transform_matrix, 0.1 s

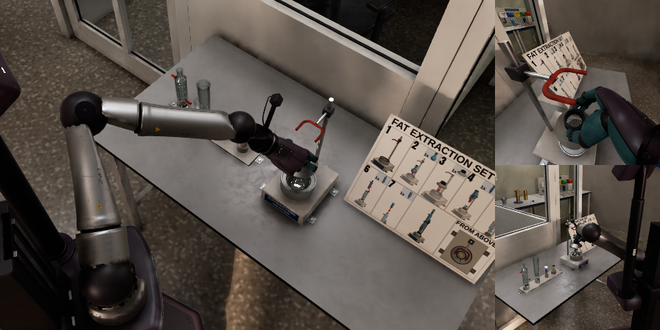R 596 229 205, 47 33 -82, 57 -82 0, 38, tips 15 20 124, 24 73 125, 6 73 125, -10 42 56, -22 41 51. Camera 186 -461 1313, 20 53 -83, 95 -30 3
matrix: 0.676 0.565 0.472 0.596 0.460 -0.825 0.328 0.229 0.575 -0.004 -0.818 0.205; gripper: 0.038; thumb: 0.015 0.020 0.124; index: 0.024 0.073 0.125; middle: 0.006 0.073 0.125; ring: -0.010 0.042 0.056; little: -0.022 0.041 0.051

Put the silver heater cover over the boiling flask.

matrix: 0.676 0.566 0.472 0.596 0.461 -0.825 0.328 0.229 0.575 -0.004 -0.818 0.203; gripper: 0.024; thumb: 0.016 0.043 0.118; index: 0.023 0.060 0.123; middle: 0.005 0.061 0.122; little: -0.021 0.041 0.052
